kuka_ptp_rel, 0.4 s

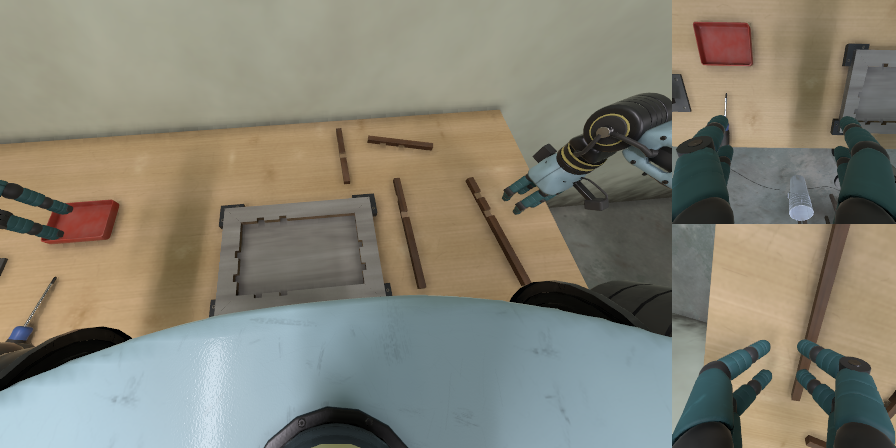R joints 112 100 -124 116 -99 81 90, 346 -446 70, 0 0 -100, -30 95 0, 27, tips 19 -22 131, 19 22 131, -19 22 131, -19 -22 131. L joints 34 136 -32 129 126 -76 98, 286 417 259, 0 0 -100, 0 -100 0, 112, tips 19 66 131, 19 -66 131, -19 -66 131, -19 66 131. Torso joints 681. Base. Head -6 66. Camera 111 -6 557, 41 -4 -91, -10 -100 0

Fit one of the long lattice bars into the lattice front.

R: PTP_REL {A1 -1.31, A2 3.68, A3 0.65, A4 6.42, A5 -2.45, A6 0.87, A7 8.99}
R: GRIP(27.2)
